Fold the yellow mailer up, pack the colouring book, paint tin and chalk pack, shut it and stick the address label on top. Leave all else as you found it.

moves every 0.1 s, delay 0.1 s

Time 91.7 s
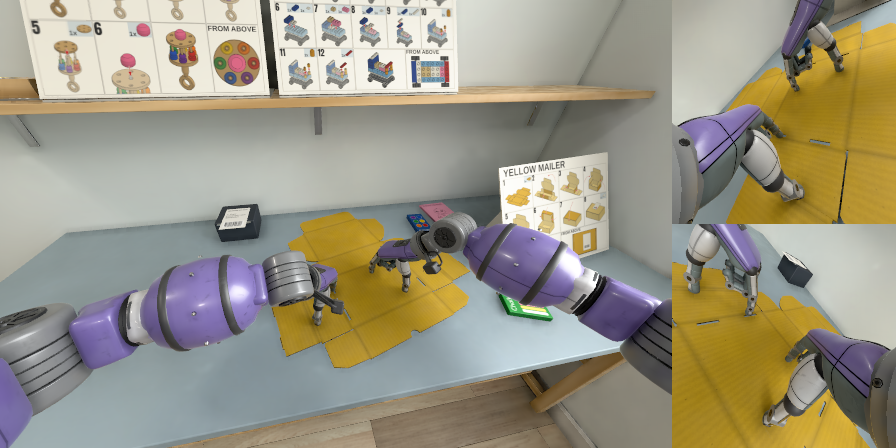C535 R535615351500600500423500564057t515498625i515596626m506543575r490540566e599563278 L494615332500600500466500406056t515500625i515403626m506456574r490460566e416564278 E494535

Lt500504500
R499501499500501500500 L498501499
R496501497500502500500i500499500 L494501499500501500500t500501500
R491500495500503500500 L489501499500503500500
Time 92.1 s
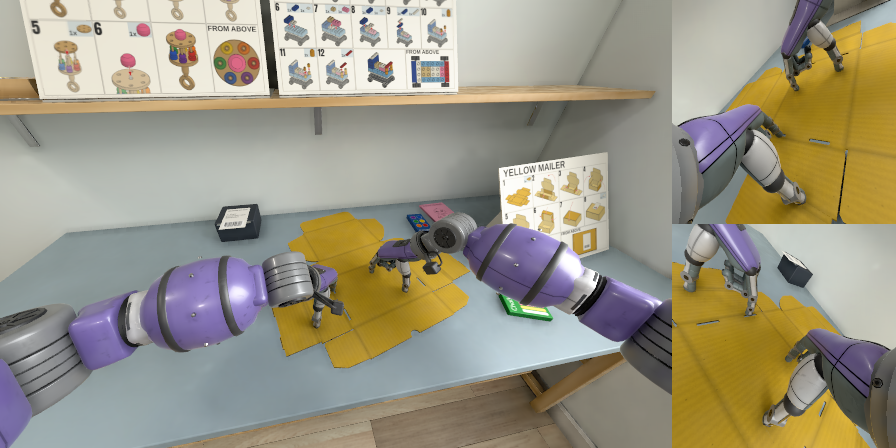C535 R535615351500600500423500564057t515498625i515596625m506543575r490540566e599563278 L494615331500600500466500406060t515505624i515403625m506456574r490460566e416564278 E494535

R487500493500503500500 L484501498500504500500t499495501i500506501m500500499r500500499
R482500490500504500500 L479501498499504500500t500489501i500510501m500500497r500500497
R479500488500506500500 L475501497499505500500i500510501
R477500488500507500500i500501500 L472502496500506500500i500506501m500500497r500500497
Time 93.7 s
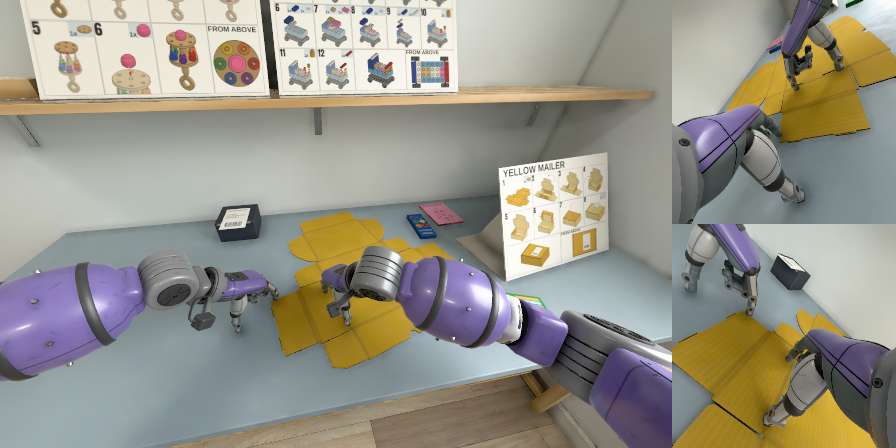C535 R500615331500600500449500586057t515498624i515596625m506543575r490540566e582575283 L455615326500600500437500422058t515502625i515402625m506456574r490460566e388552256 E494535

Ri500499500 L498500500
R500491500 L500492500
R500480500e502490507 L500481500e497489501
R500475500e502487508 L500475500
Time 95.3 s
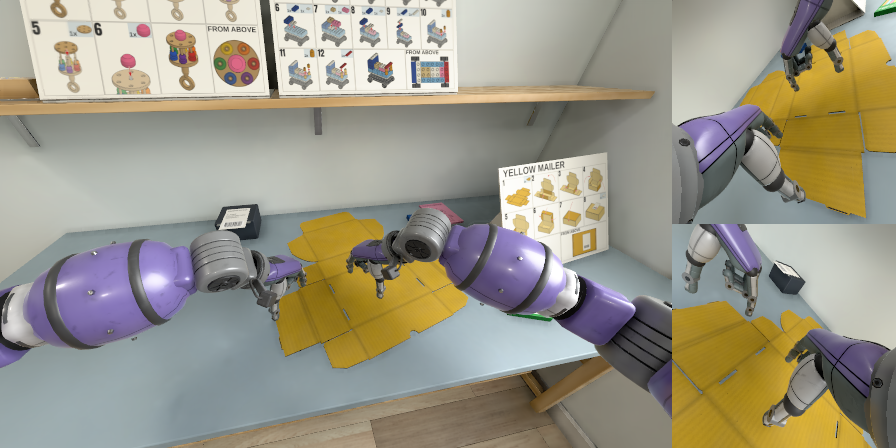C535 R519606342500600500433500575057t515498624i515595625m506543575r490540566e596564280 L477606329500600500453500412058t515502625i515404626m506456574r490460566e400554270 E494535

R539504521500489500500 L543504505501489500500
R523514512500494500500 L525513503501494500500
R508522504 L509522501
R500520500 L500521500
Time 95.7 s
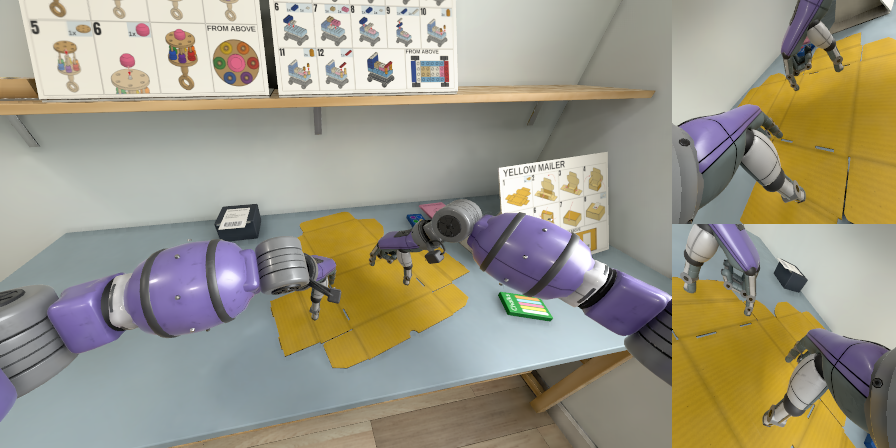C535 R534609350500600500423500564057t515498624i515595625m506543575r490540566e599562278 L493608331500600500466500406058t515502625i515404626m506456574r490460566e414559280 E494535

R499513500 L500513499
R500510500 L500509499
R500509500 L500508500
Ri500501500 L499508500
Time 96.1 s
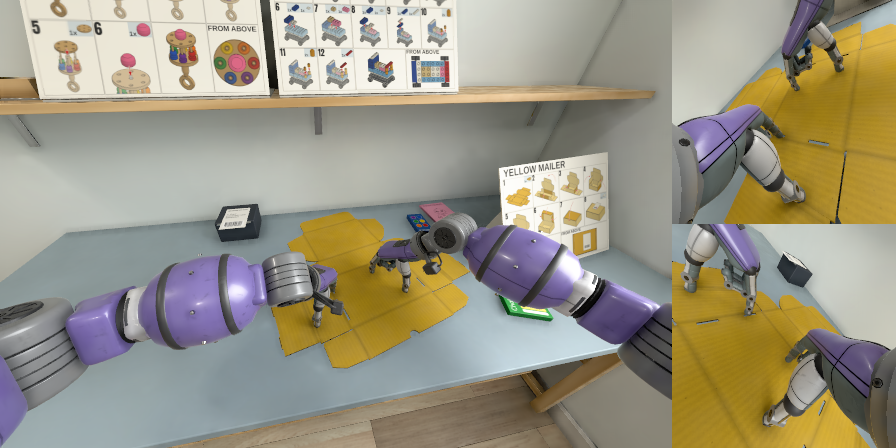C535 R535615351500600500423500564057t515498624i515595625m506543575r490540566e599564278 L494615331501600500466501406058t515503625i515404626m506456574r490460566e415563279 E494535

hold
Li501500499
Lt500498500
R500507499
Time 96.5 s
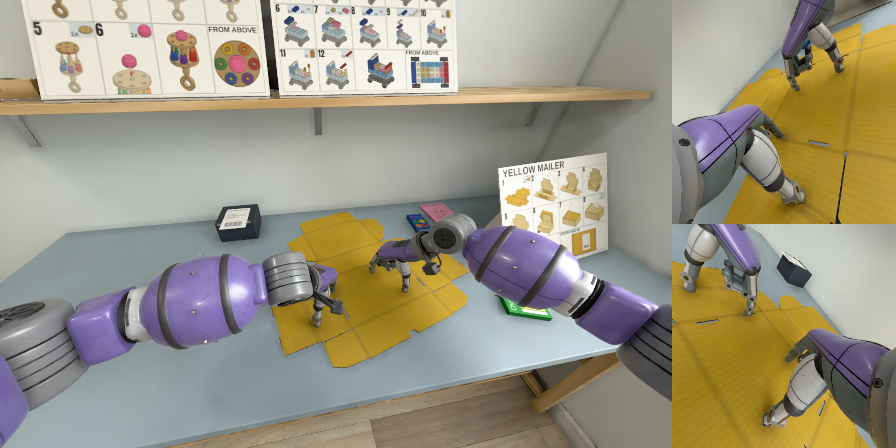C535 R535615351500600500423499564057t515497624i515595626m506543575r490540566e599564278 L494615332501600500466501406059t515504624i515404625m506456574r490460566e416563279 E494535

R498507498t500501500i500502500 L496507499
R494507496499501500500 L492507498500502501500t500497500
R488507492499503500500 L485507497500504501500
R482507489499505499500e498502500 L478507497500505500500e480495489
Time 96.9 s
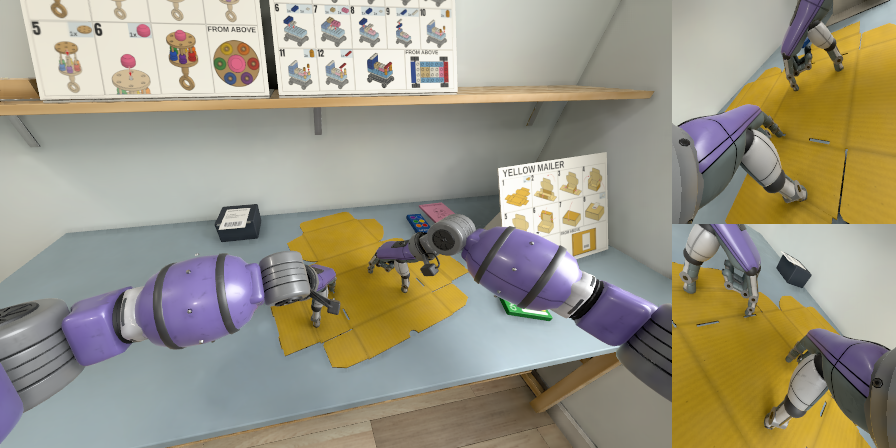C535 R533615350499600500424499565059t512496624i514597626m506543575r490540566e598565278 L492615331500600500464500407057t519501624i516403625m506456574r490460566e414562279 E494535

R477506487500506499500t504503501 L471507497501506500500t494500500e475493485
R476506487499506500500t503506501i502496501m500500499 L470507497501506500500t493500500i499502501e476494484
R484506490t503511502i502491502m500500497r500500497 L479507497
R494506495499501500500t502513502i501489502 Lt492500500
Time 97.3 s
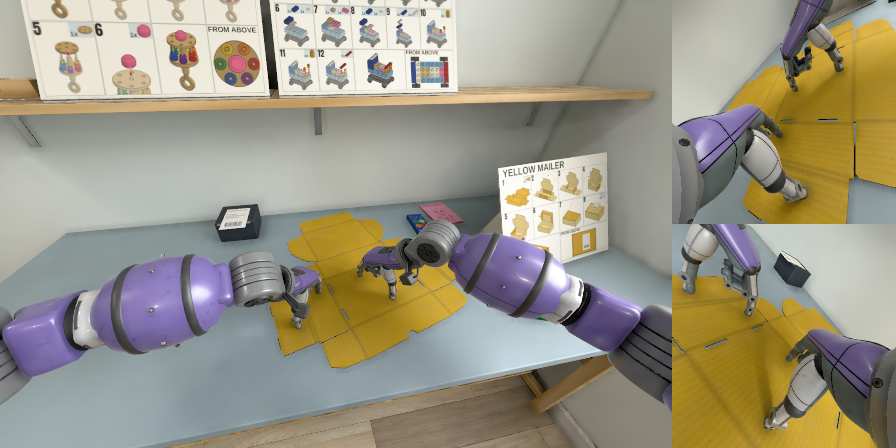C535 R525615346500600500430500571059t513496624i514597625m506544574r490540566e597566279 L483615330500600500458500409057t518501624i515403625m506456574r490460566e406559274 E494535

Rm500500497r500500497 Lt493501500
Rm500500497r500500497 Lt492501500
R500505499t503511501i501490501m500500497 L496505500500501501500t492501500
R507494498499501499500t503511501m500500497r500500497 L492494502499500501500
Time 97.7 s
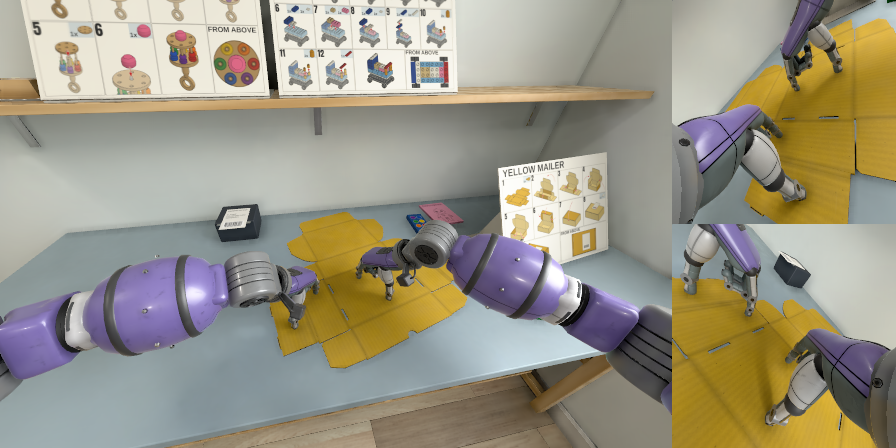C535 R524615345500600500430500572054t513500625i514594626m506544570r490540562e597566279 L482615330500600500457500410057t516501625i515403625m506456574r490460566e405559273 E494535

R517483497m500500497r500501497 L488482504497498501500t496501499
R529481498499502499500t500490499i500508499m500500506r500500506 L484479507495497502500t503500500
R540489497497503498500t500488499m500500506r500499506 L479486508492495504500t505500500
R535496497497503498500m500500506r500500505 L482497507493496503500
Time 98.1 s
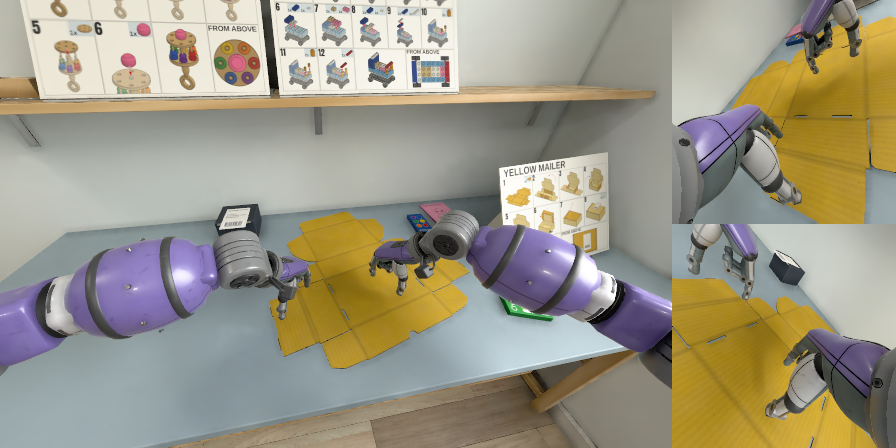C535 R534609344502600498432502573048t515503625i515591627m506543571r490540563e602562276 L476608332498600494461493408057t511502624i515405626m506456574r490460566e403554273 E494535

R518499499i500503499m500500502 L491501504
Rr500500501 L498501501
R500500500
R501500500 L500500500
R514500499499501499500 L497503501499499501500
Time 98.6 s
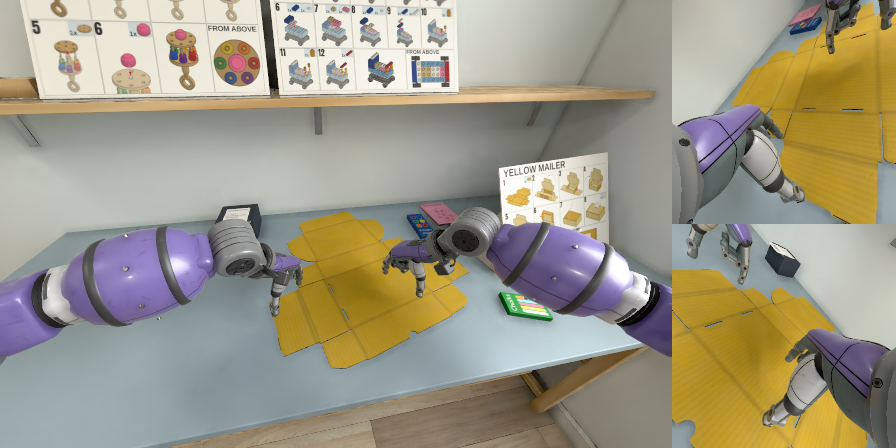C535 R541608343503600496434505575057t515498625i515596625m506543574r490540566e606560272 L472608333496599489463488408057t514502624i515405626m506456574r490460566e403552274 E494535

R532499498498503499500 L492507503497497502500
R543498497498503498500 L493510503497498501500
R546497496498503498500 L497509501
R545497496497503498500 L499509500
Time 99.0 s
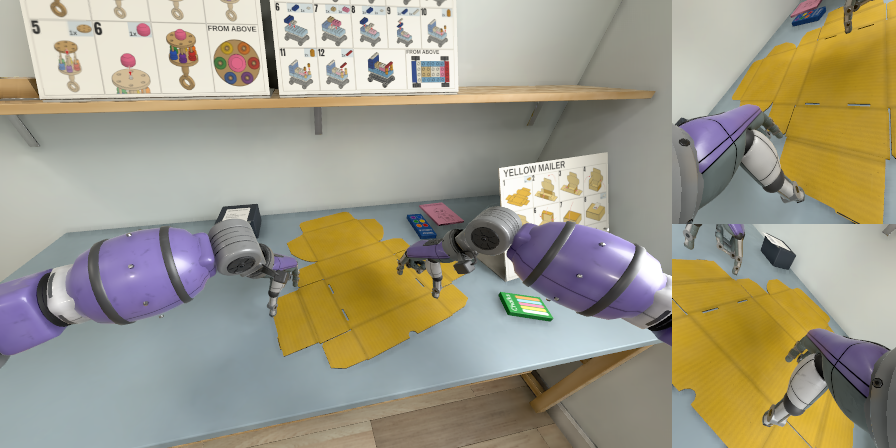C535 R553608342505600494436507577057t515498625i515596625m506543574r490540566e611556268 L470611334495599486466485407057t514502624i515405626m506456574r490460566e403553274 E494535

R545498497497504498500 L500509500
R545499497498504498500 L500506500
R544500497498503498500 L500503500i500499500
R538505498497503498500
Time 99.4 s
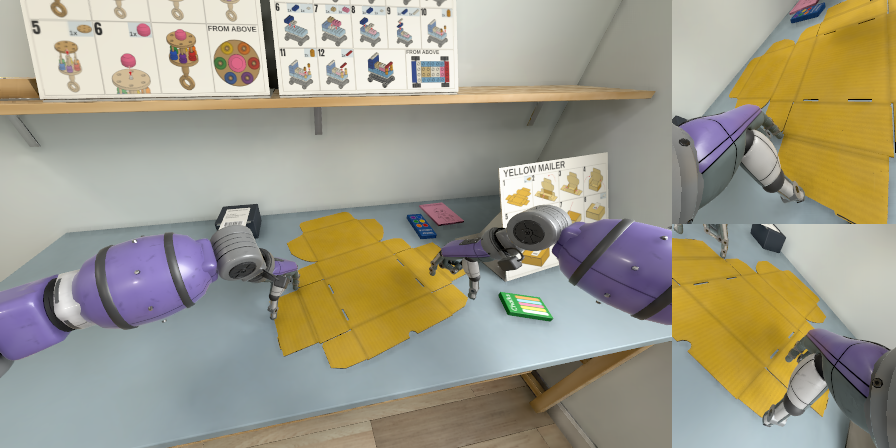C535 R573607340507599490441512580057t515498625i515596625m506543574r490540566e617551260 L470614334495599486465485407057t514502624i515405626m506456574r490460566e403554273 E494535

R532512498498503498500
R519514499
R506512500 Li501498499
R501510500 Li501497499
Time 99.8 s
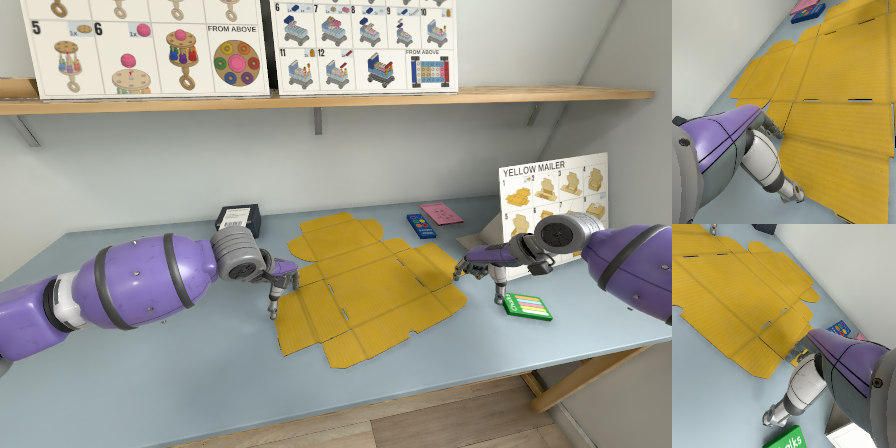C535 R586611339508599488444515581057t515498625i515596625m506543574r490540566e619550257 L470614334495599487465486407056t514502624i515406626m506456574r490460566e403555273 E494535

R500509500
R500506500
hold
hold
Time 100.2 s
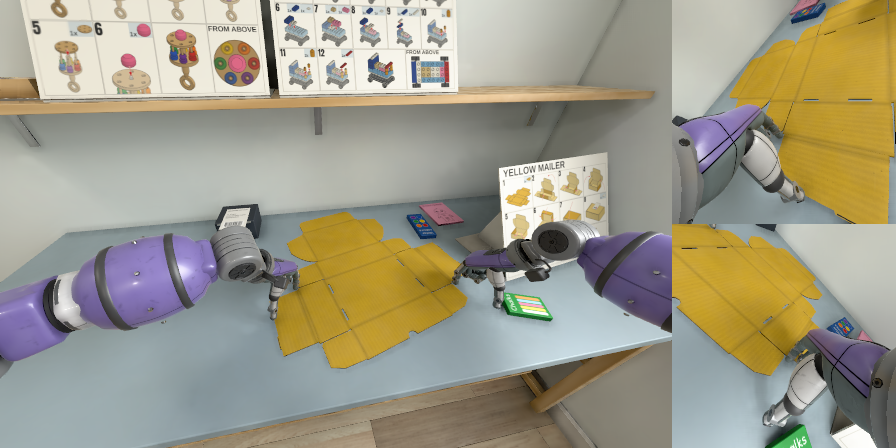C535 R587614339508599488444515581057t515498625i515596625m506543574r490540566e618551257 L470614334495599487466486407057t514502624i515405625m506456574r490460566e403555273 E494535

R498502499 L499502500i500497500
R496502497499501499500 L497502500
R493502494 L493502501499501501500
R491502491499502500500 L490502501499502501500
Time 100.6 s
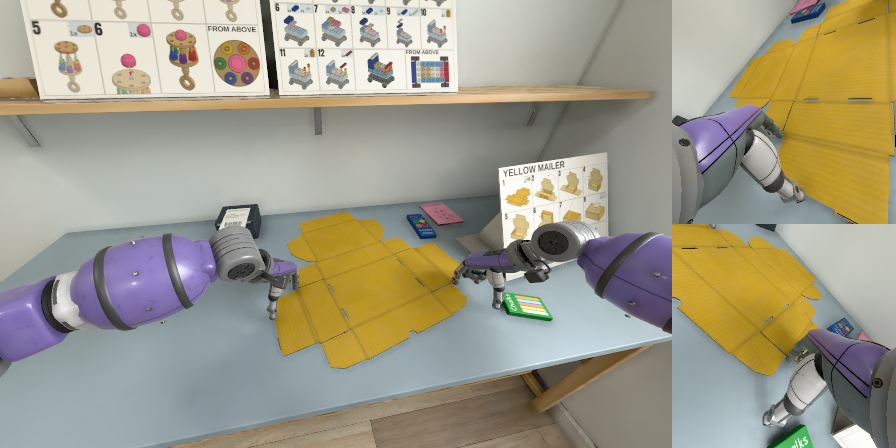C535 R586614339509599488444515582057t515498625i514596625m506543574r490540566e619551257 L469614334495599486465486407057t514502624i515404625m506456574r490460566e403555273 E494535

R488502488499503500500 L487503501499503500500
R485502486499503500500i502499501 L484502501499503500500i499501500
R482502484499504500500 L482502500499504501500i499502500
R481502482499504500500i503498501 L481502501499504501500i499503500
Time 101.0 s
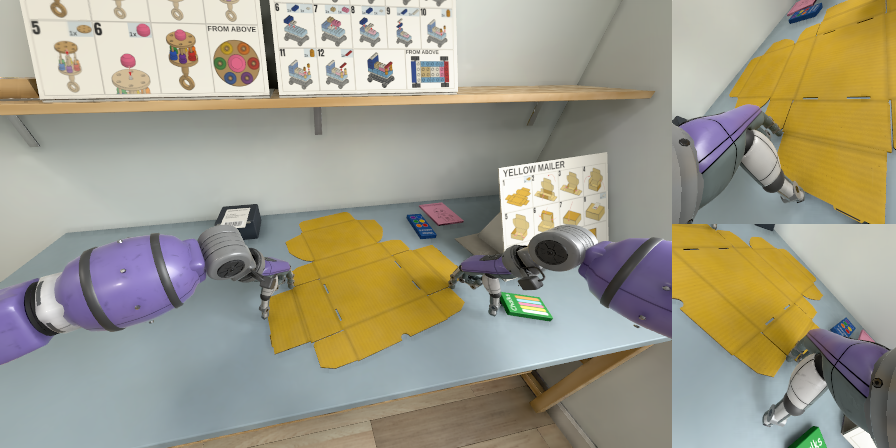C535 R581614334508599488448515584057t515498625i514597625m506543574r490540566e620549254 L465614334495599487461486409059t514502624i516400625m506456574r490460566e400554271 E494535

R479502480499504500500 L479502501499504501500i499504501
R478502479498505500500i502498500 L478502501499505500500i499505501
R476502478498505500500e502496497 L477502501499505500500
R476502478499505500500i501498500e500497500 L477502501499505501500i499505501
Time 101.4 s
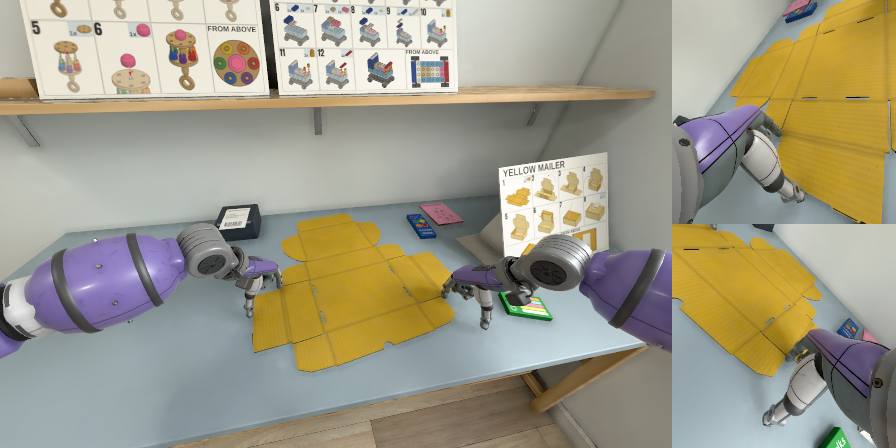C535 R573614327507599487454514588057t515498625i515596626m506543574r490540566e621548251 L456614335494599487455486412058t515502624i515402625m506456574r490460566e396553267 E494535

R475502478499505500500 L477502501499505501500
R476502478499505500500 L478502501499505501500i500504501e493494494
R475502478499505500500 L479503501499505501500i500504500
R476502479498505500500 L479503501499505501500
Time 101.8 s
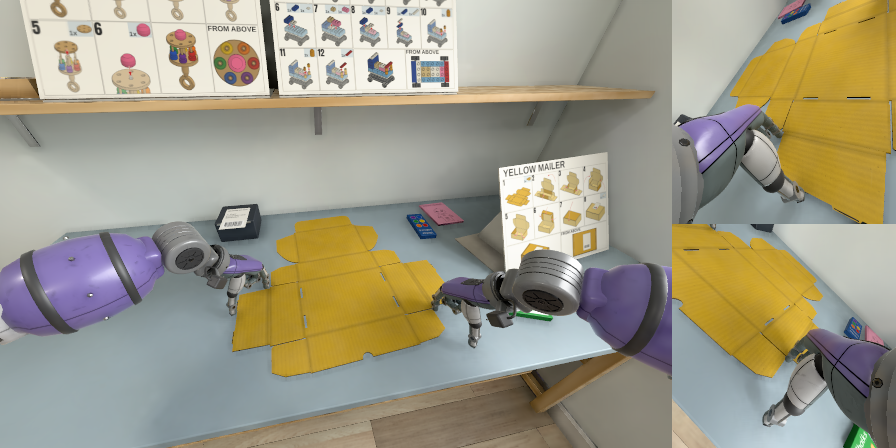C535 R563614318506599487461514591057t515498625i515595625m506543574r490540566e622547250 L447613335492599488448486416057t515502624i515404625m506456574r490460566e393551264 E494535

R477502481498505500500 L480503501499505500500
R478502482499505500500 L481503501499504501500
R480502483499504500500 L483502501499504501500
R482502485499503500500 L484502500499504501500i500502501
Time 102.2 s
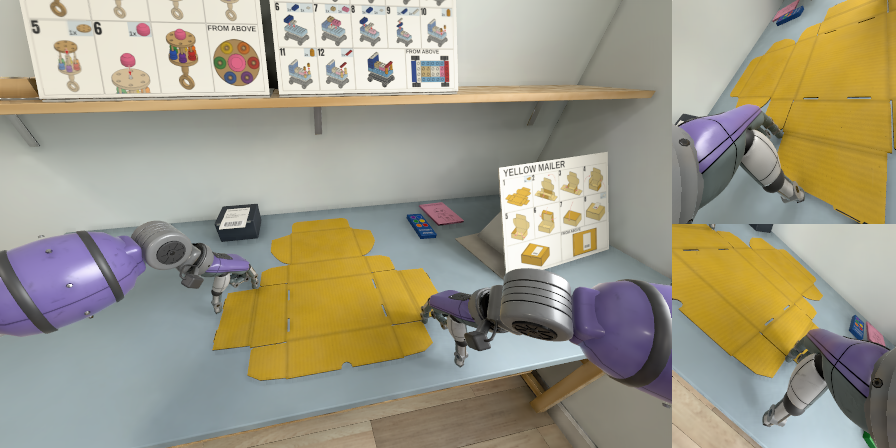C535 R553614310505599486469514594057t515498625i515596625m506543574r490540566e621550252 L440613336492599489442486420057t515502624i515405625m506456574r490460566e390550261 E494535

R484502487498503500500 L487502500499503501500
R487502489 L490503500499502501500
R491502492499501499500i502499501 L492503500
R493502495499501499500 L494503500498501501500
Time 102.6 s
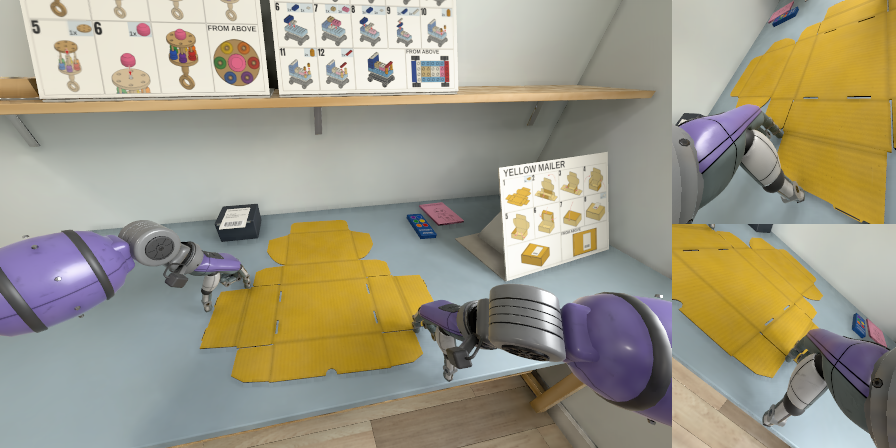C535 R547614304504599486473515595057t515498625i515596625m506543574r490540566e619554254 L435613337491599489438486423057t515502624i515404626m506456574r490460566e390549260 E494535

hold
R498502498
Li499503500
hold
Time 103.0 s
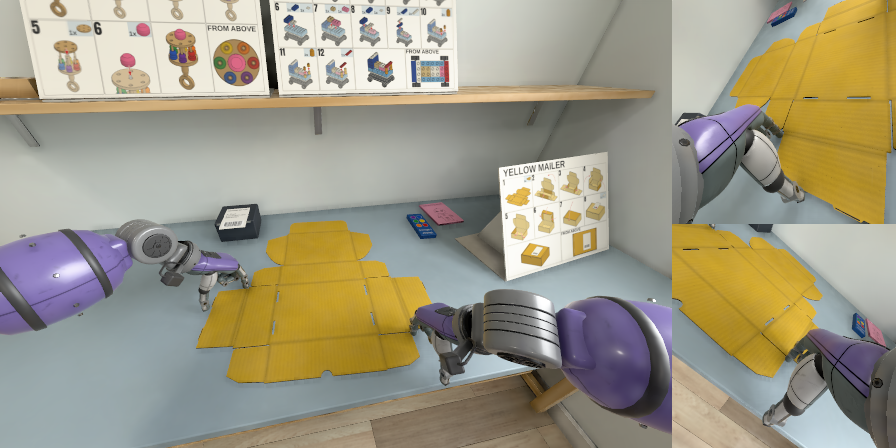C535 R545613303504599486474515596057t515498625i515596626m506543574r490540566e618556255 L433613337491599489437485424057t515502624i515404625m506456574r490460566e390549260 E494535

R499500500t500501500i501498500 L498501499t500499500
R498490505499496501500t500504501i500496501m500500499r500500499 L500490501500502500500
R497479512500493501500t500511501i500489501m500500497r500500497 L503480505501504499500t500497500i500504500
R496483520501489502500t500520501i500481501 L507483509501506498500t500497500i500503500
R495493527502485503500t501520500i501481500m500500497r500500497 L508494511502509497500t501489501i501510501m500500498r500500498
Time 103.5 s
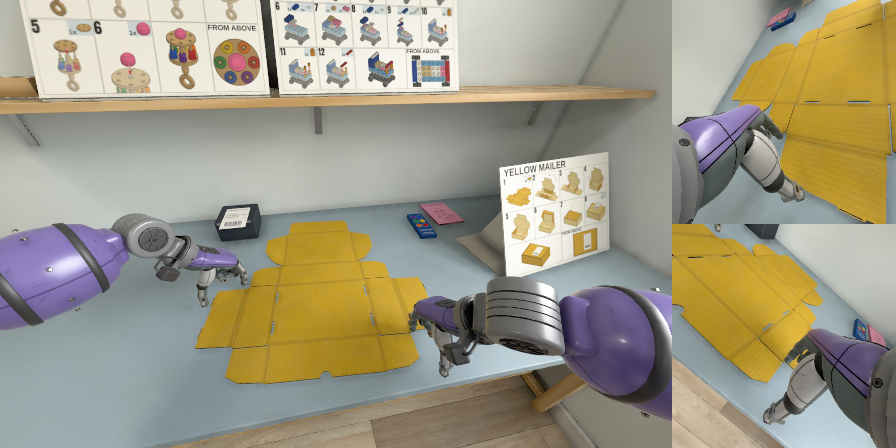C535 R544609306504599486469514594050t515502625i515591627m506543573r490540565e618554256 L434609338491599490434486426054t515500624i515407625m506456574r490460566e390548260 E494535

R494499531502483503500t500493499i500507499m500500502r500500502 L509501512503510496500t500497500i500503499m500500501r500500501
R494501532503483503500t500493499i500507499m500500502r500500502e492503513 L510503512503511496500t500496500i500504500m500500501r500500501
R494502533503483503500t500499499i500501499m500500499r500501499e491503515 L509503513503511496500t501487499i501513499m500500498r500500499
R494502533503482503500t500496497i499502494m500500501r500500501 L509503513502510496500t500501497i500502492m500501500r500501500
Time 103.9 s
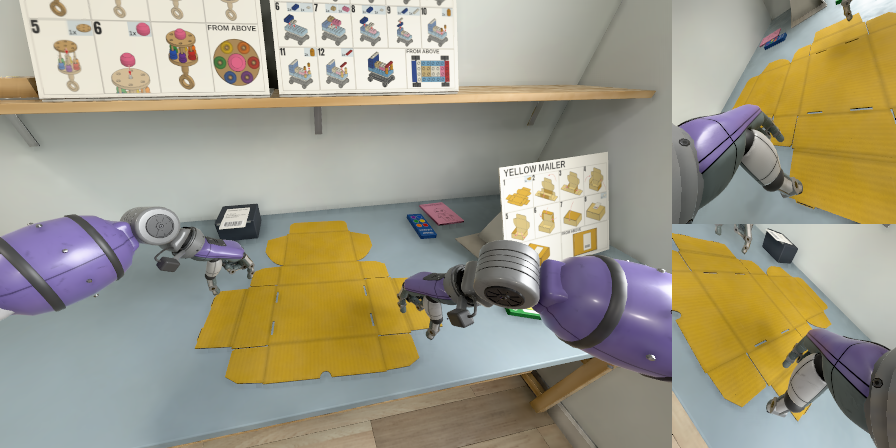C535 R542608318503599490447510584040t515509625i516585626m506543573r490540565e616555260 L438608343495600494423492436045t515494625i515413625m506456574r490460566e393550264 E494535

R494503532503482503500t500498497i499504499 L510503512502510496500t500501492m500500501r500500501
R494503532503482503500t500504499i500497500m500501500r500500501 L510503513503511496500t499504492i499494492r500500501
R494502532503483503500t500498497i500499494m500500501r500500501 L509503512503511496500t500500493i500501493
R494502533503482503500t500499493i500500492m500500501 L509503513503511496500t500496491i500504493
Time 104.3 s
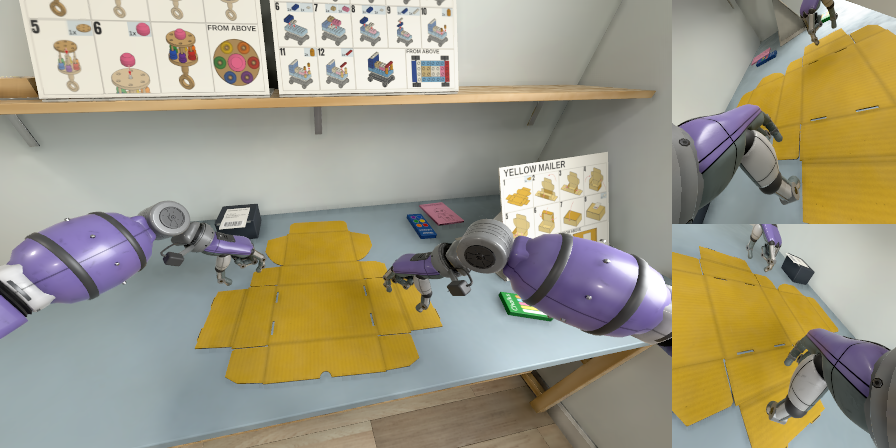C535 R539609333501600494426505567039t515510623i515585624m506543573r490540565e610558268 L442609349500600498414500449039t515491618i515417617m506457574r490460566e399553270 E494535

R495503532503482502500i500502492 L509504513503510497500t501494491i501504493
R495503532503483502500t499503491i500498492 L509503512503509497500t500495498i501503499m500500499
R494502532504483502500t500505496i500498499 L506502507502506498500t500492499i501508498m500500497r500500497
R494502532504482503500t500510498i501492499m500500498r500500498 Lt500499499i500501499m500501500r500500499
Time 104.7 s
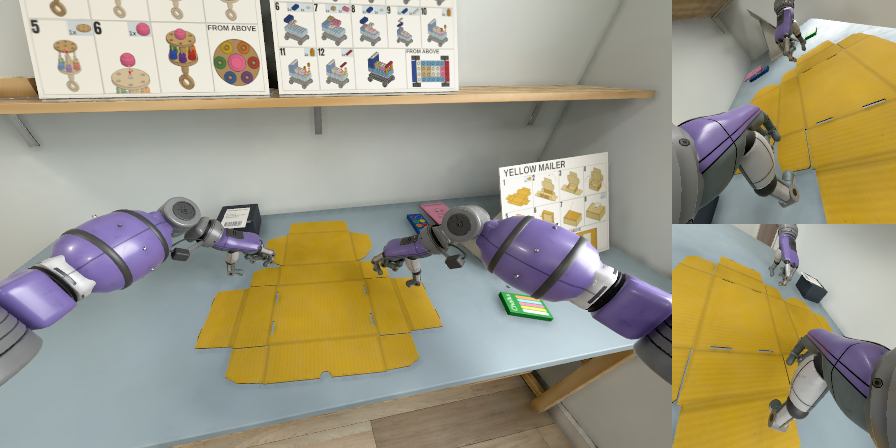C535 R536610347498600497411499545037t515510615i515582614m506543574r490540566e600562278 L447611354506600502407507463032t516485609i516422609m506456574r490460566e407556276 E494535

R494502533503482503500t500503495i500498496m500501500r500500501 Lt500496497i500503498m500500499r500500499
R495503530503484502500t500506497i500494497m500500499r500500499 Lt500503498i500496499m500500502r500500502
R497502518502490501500t501511497i502489497m500500497r500500497
R500500506t500498500i500502500m500500501r500500501 Lm500500501r500500501
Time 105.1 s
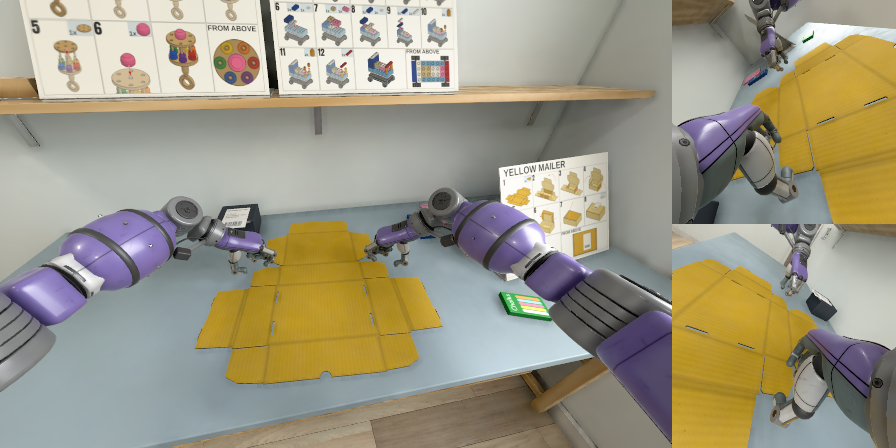C535 R533611361493600500402493520028t515517609i516577610m506544573r490540566e583562290 L447611355507600503406507465026t516481607i516425608m506457573r490460565e408556277 E494535

Rt501502497i501498495m500499500r500501500
Rt500493498i499508498m500500502r500500502
Rm500500501
hold
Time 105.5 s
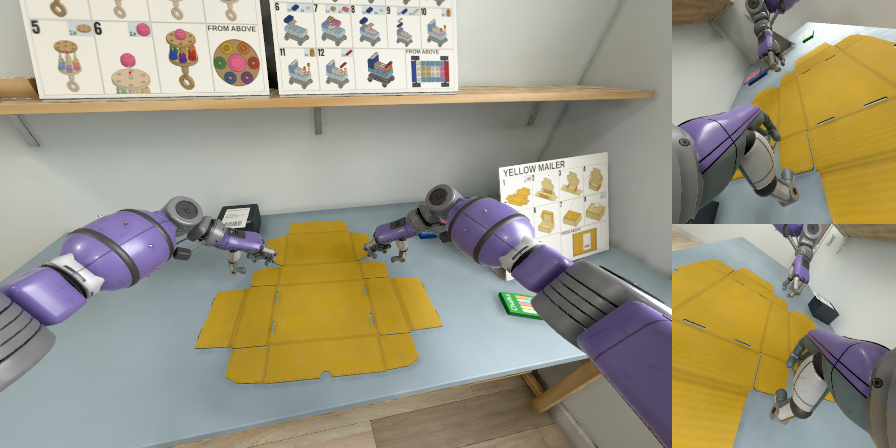C535 R533610363493600501402493517023t516520607i517573607m506543573r490541565e581561292 L447611355507600503406507465030t516484607i516422607m506457574r490460566e408556277 E494535

Ri500501500
R500503501 L500502500
R499508501 L499507501e502499501
R498513501 L499513502
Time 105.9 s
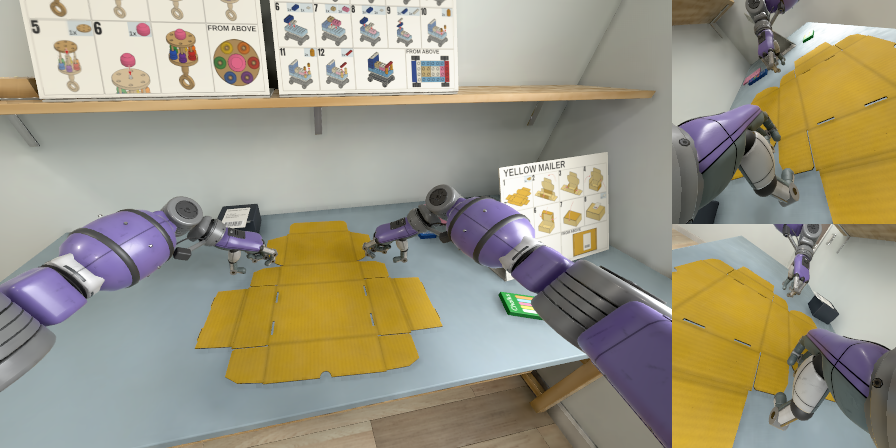C535 R533611363493600501402493517030t516516607i516578608m506543574r490540566e581561292 L447611355507600503406507465030t516484607i516422607m506457574r490460566e408556277 E494535

R498516501 L500516501
R498514500 L502514500
L501506500
hold
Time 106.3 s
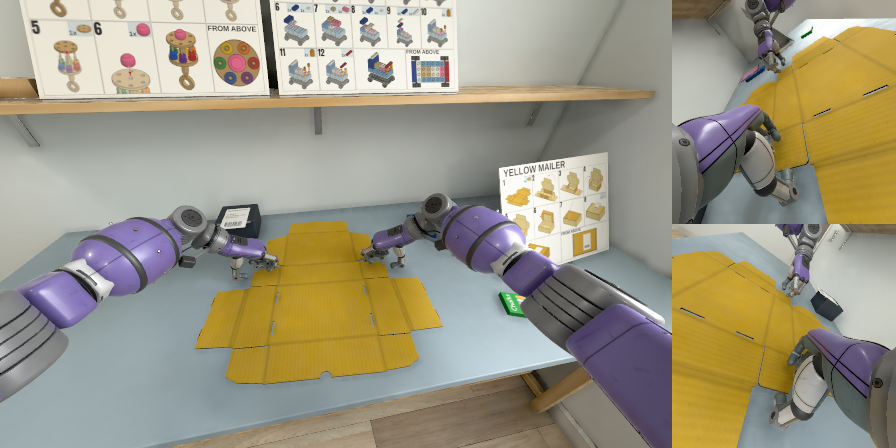C535 R533617363493600501402493517030t516516607i516578608m506543574r490540566e578564292 L447617355507600503406507465030t516484607i516422607m506457574r490460566e411558278 E494535

hold
hold
R499503500 L500503500
R499505500 L501506500
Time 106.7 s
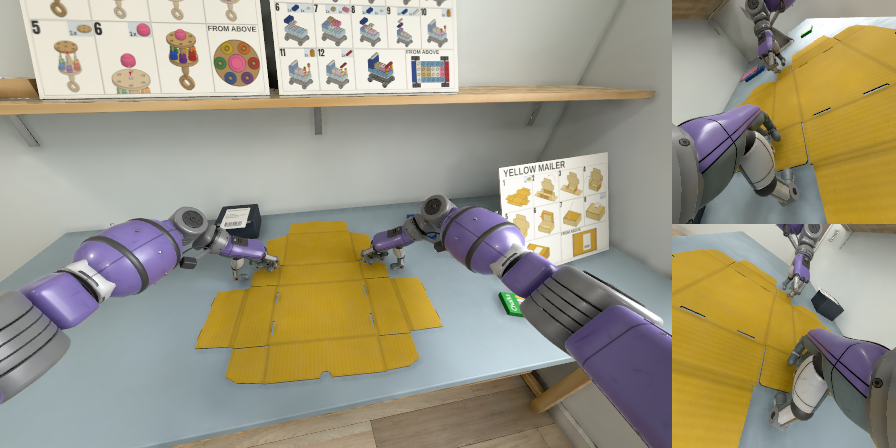C535 R533618363493600501402493517030t516516607i516578608m506543574r490540566e578564292 L447618355507600503406507465030t516484607i516422607m506457574r490460566e411558278 E494535

R499506500 L502507500
R499506500 L501506501
R499504500 L501505500
hold
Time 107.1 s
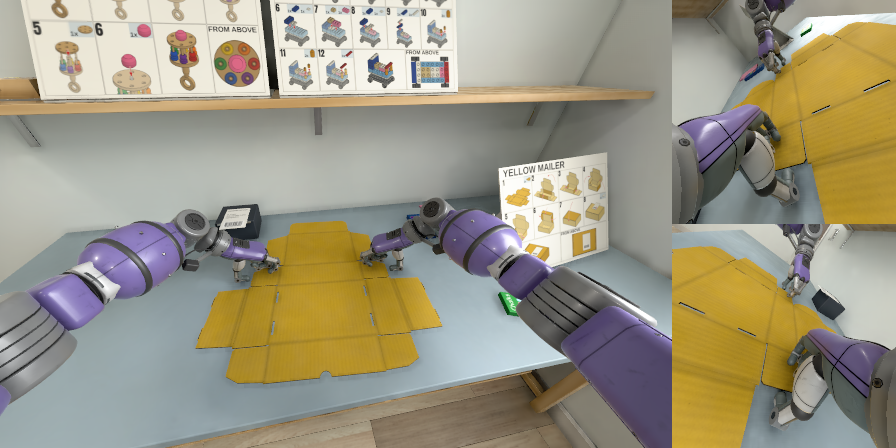C535 R532619364493600501402493517030t516516607i516578608m506543574r490540566e577564292 L447619356506600503407507465030t516484607i516422607m506457574r490460566e412559278 E494535

hold
R497502500 L503503500
R494501500t500499500 L506502501
R491500499 L508501501
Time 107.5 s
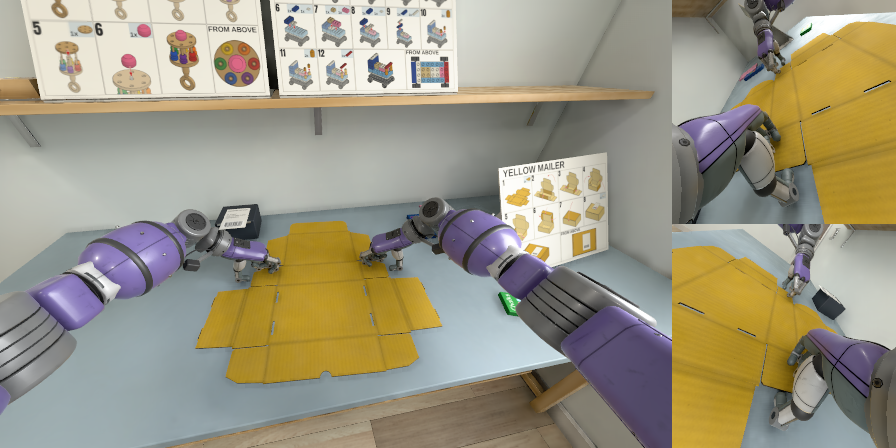C535 R532619364493600501402493517030t516516607i516578608m506543574r490540566e577564292 L448619356506600503407507465030t516484607i516422607m506457574r490460566e412559278 E494535

R490500499 L509501501
R492500499 L509501500
R492500499 L509501500
R493498499t502503499 L508499500t502497499
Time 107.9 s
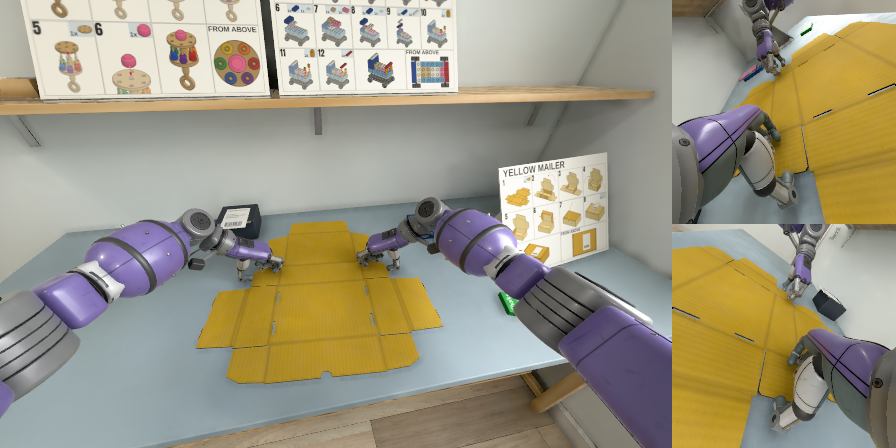C535 R529619363494600501402494517033t514512608i516578608m506543574r490540566e576565292 L450619356506600503407506465033t514487608i516422607m506457574r490460566e412559279 E494535

R494495500t503504498 L507495501
R493491500t503506498 L507491501t503495498
R492487499t503506497e504494501 L508488500t503494497
R490485498t502507497e504493502 L511485500t503493496
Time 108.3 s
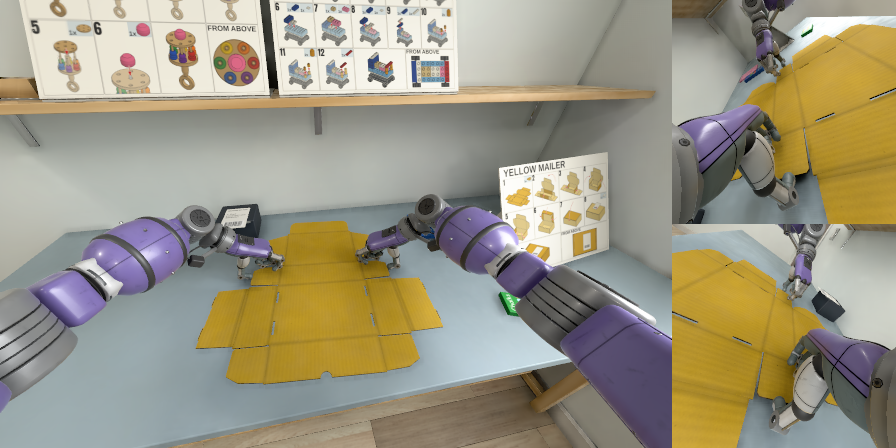C535 R529616363494600501402494517034t515511609i516578608m506543574r490540566e577564292 L451616356506600503406506465034t515488609i516422607m506457574r490460566e412558278 E494535

R486483498t503508496 L514482501t503492496
R481481498 L519480501
R477481498t503509495 L524482502t503492495
R470486497 L530486503e507492507
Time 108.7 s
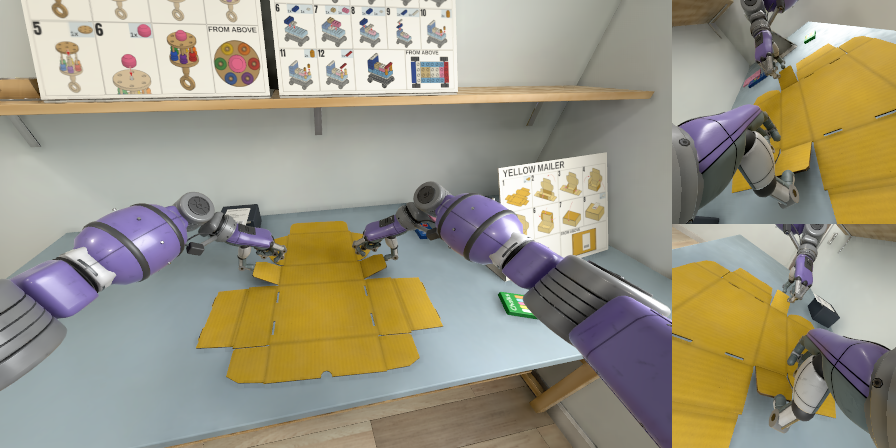C535 R526607363494600502402494517031t516515607i516578608m506543574r490540566e578561294 L454607357506600503406506465031t516485607i516422607m506457574r490460566e410555279 E494535

R466492497 L534492503e509494508
R468501497 L534500503t501499499e511499508
R470504498500501501500t500497500 L531505503500499499500t500503500
R475506499501505504500t500496501 L525506504502495496500t499504501
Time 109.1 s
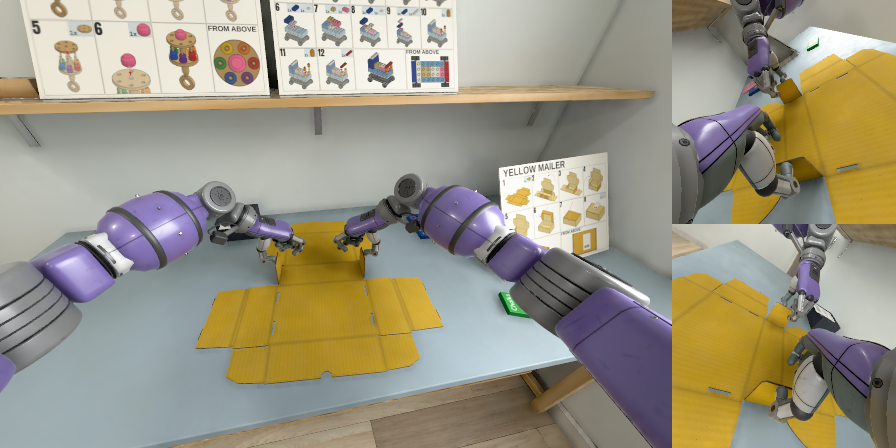C535 R513604361494600501402494517024t518522604i516578608m506543574r490540566e574559295 L467603357506600502406507465024t518478605i516422607m506457574r490460566e414552282 E494535

R479510499502509508500t499495501 L520511503503491493500t499504501
R484514501503512509500t499495501 L515514504504487491500t498504501
R488514503503514509500t499496500 L512514505505486492500t499504500
R491515502503514508500t499497500 L508515504505486493500t499503500
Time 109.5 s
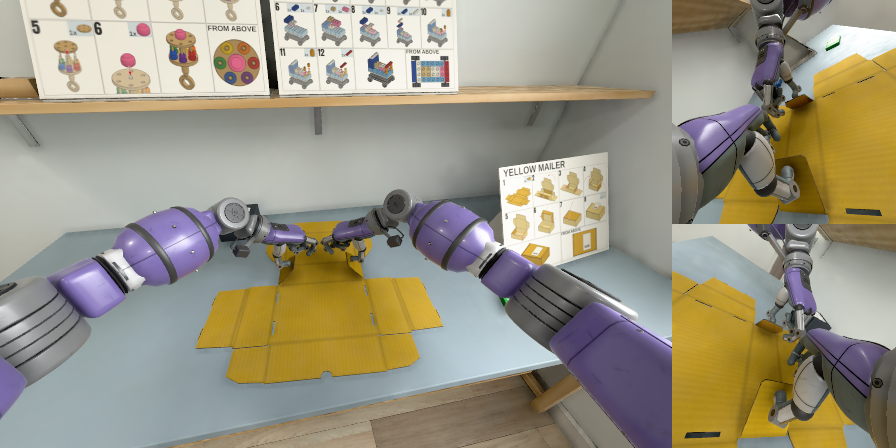C535 R503608362484598505406483531028t517517606i516578608m506543574r490540566e574564293 L476608359515598508414518452029t517483606i516422607m506457574r490460566e415557281 E494535

R495515502503513507500 L504514503504487494500t499503500
R498513502502510504500t499498500 L502512502502490496500
R500510501501508501500e505503496 L500510501501493499500
R500505501 L499506501501496500500
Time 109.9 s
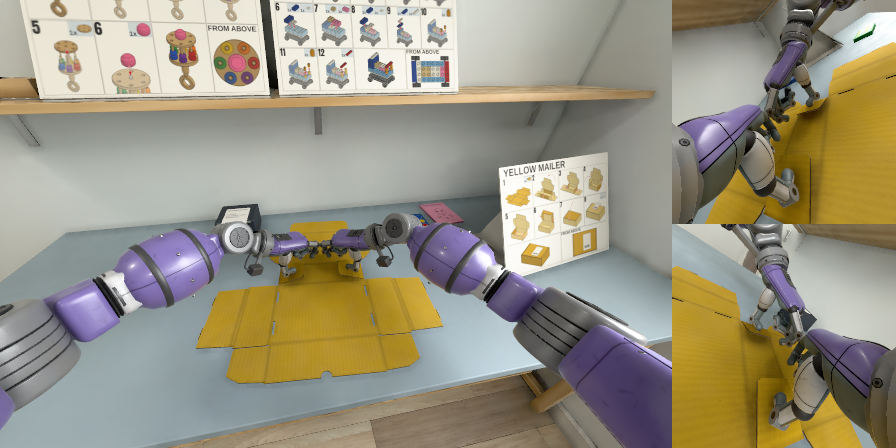C535 R501614363477597512415474546030t516515607i516578608m506543574r490540566e576571289 L478613361520597516425526439031t516485607i516422607m506457574r490460566e413561278 E494535

R500501500 L500502500500499500500
R500496499499496499500t500499499 L500497499499504501500
R500492498499492498500 L501492498499508502500
R499490498499490497500 L501490498498510503500
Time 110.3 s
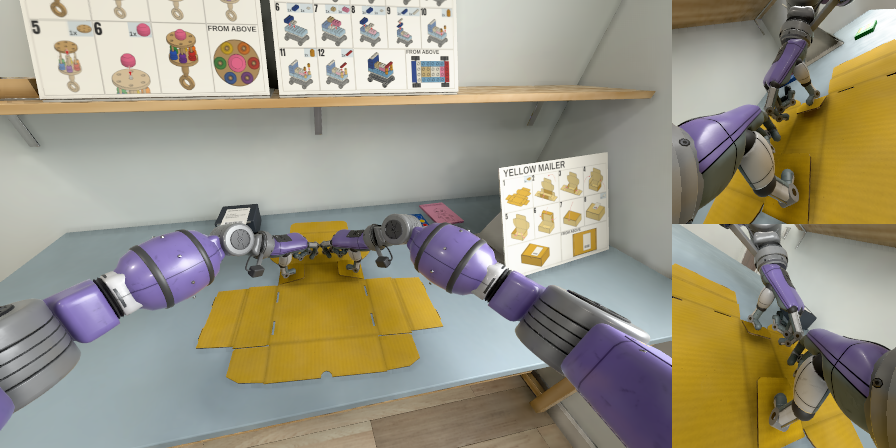C535 R502613363478597511414476544030t515515607i516578608m506543574r490540566e577570289 L478613361519597515424525440031t515485607i516422607m506457574r490460566e412562277 E494535

R500490498498489496500 L500489498497511503500
R506487498498488494500 L495487497497512505500i500499500
R512486498497487492500 L489485496496513507500t501500499
R518490499497487491500i500501500 L482489496496513509500e504483509
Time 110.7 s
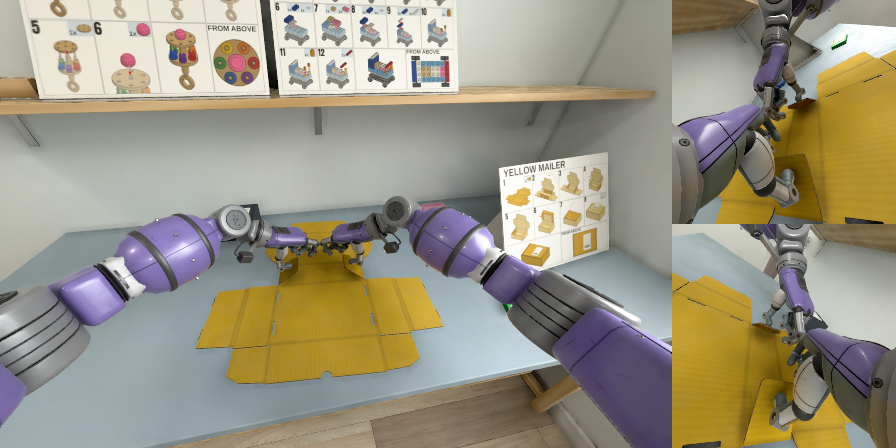C535 R504608362484599506406483530030t515515607i516578608m506543574r490540566e575566292 L476608359515599508413517453031t515485607i516422607m506457574r490460566e415559280 E494535

R521496500498488492500t501500500 L479495496496512508500e504486507
R522500501499493495500 L479500496497507505500t499500500e499493501
R520501501 L481502497t499500500
R512502501 L488502499
